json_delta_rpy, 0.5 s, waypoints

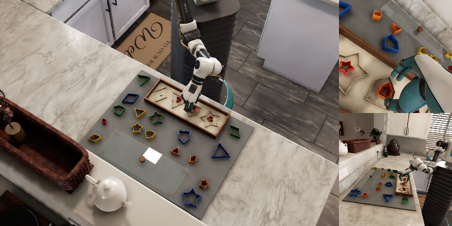R 538 -285 70, -1 2 -100, 60 -80 -3, 43, tips 15 18 124, 24 76 126, 6 75 125, -10 41 60, -22 41 54. Base. Camera 1462 -740 1642, -50 18 -85, 33 94 1

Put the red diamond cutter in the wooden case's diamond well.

{"arm": {"position": {"x": -35.1, "y": -190.7, "z": 7.1}, "rotation": {"roll": -1.4, "pitch": -0.8, "yaw": 2.1}, "thumb": {"thumb_x": 0.1, "thumb_y": 0.2, "thumb_z": 0.0}, "index": {"index_x": 0.2, "index_y": 0.1, "index_z": 0.0}, "middle": {"middle_x": 0.0, "middle_y": -0.1, "middle_z": 0.0}, "ring": {"ring_x": 0.0, "ring_y": -0.2, "ring_z": 5.1}, "little": {"little_x": 0.7, "little_y": -2.5, "little_z": 5.5}}, "base": {"forward": 0.1, "left": 0.0, "turn_left": 0.0}}
